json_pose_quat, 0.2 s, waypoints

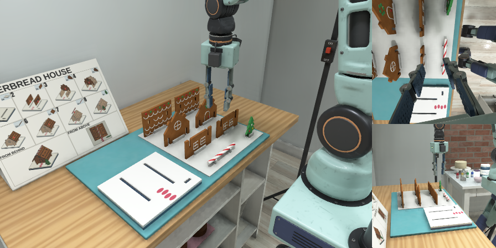R 410 -64 195, -1 0 -100, -96 -28 1, 43. Base. Camera -48 572 579, 59 -63 -51, -74 -68 -2
{"arm": {"position": [0.410, -0.064, 0.195], "rotation": [0.003, 0.801, -0.598, -0.001], "gripper": 0.043}, "base": [0.000, 0.000, 0.000]}

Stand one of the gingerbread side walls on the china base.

{"arm": {"position": [0.435, -0.043, 0.182], "rotation": [-0.001, 0.752, -0.659, -0.001], "gripper": 0.031}}
